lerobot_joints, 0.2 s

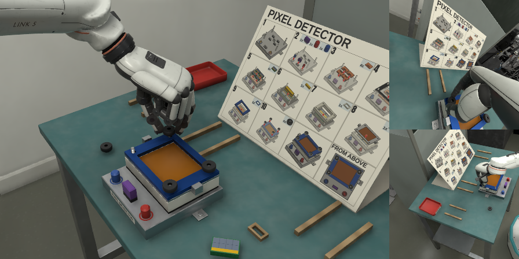R joints -12 -1 109 -60 73 62, 578 -10 97, -1 -1 -100, 57 -82 0, 10, tips 23 45 176, 22 87 177, 9 64 89, -14 60 80, -31 60 73. Torso joints 355. Base. Camera 68 -517 611, 61 52 -59, 64 -77 -2
{"j1.pos": -11.8, "j2.pos": -0.9, "j3.pos": 109.2, "j4.pos": -59.5, "j5.pos": 73.3, "j6.pos": 62.3, "grip.pos": 7, "thumb_x.pos": 23.0, "thumb_y.pos": 44.7, "thumb_z.pos": 176.5, "index_x.pos": 22.2, "index_y.pos": 87.4, "index_z.pos": 177.5, "middle_x.pos": 9.4, "middle_y.pos": 64.3, "middle_z.pos": 89.4, "ring_x.pos": -14.5, "ring_y.pos": 59.9, "ring_z.pos": 80.0, "little_x.pos": -30.9, "little_y.pos": 59.6, "little_z.pos": 72.6, "t1.pos": 355.0, "forward.pos": 0.0, "left.pos": 0.0, "turn_left.pos": 0.0}

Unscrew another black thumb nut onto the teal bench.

{"j1.pos": -8.5, "j2.pos": -5.6, "j3.pos": 114.0, "j4.pos": -51.8, "j5.pos": 59.9, "j6.pos": 50.4, "grip.pos": 0, "thumb_x.pos": 21.9, "thumb_y.pos": 55.9, "thumb_z.pos": 173.5, "index_x.pos": 23.2, "index_y.pos": 80.3, "index_z.pos": 175.5, "middle_x.pos": 9.4, "middle_y.pos": 64.4, "middle_z.pos": 89.5, "ring_x.pos": -14.8, "ring_y.pos": 60.4, "ring_z.pos": 79.7, "little_x.pos": -30.3, "little_y.pos": 59.5, "little_z.pos": 72.6, "t1.pos": 355.0, "forward.pos": 0.1, "left.pos": 0.0, "turn_left.pos": 0.0}
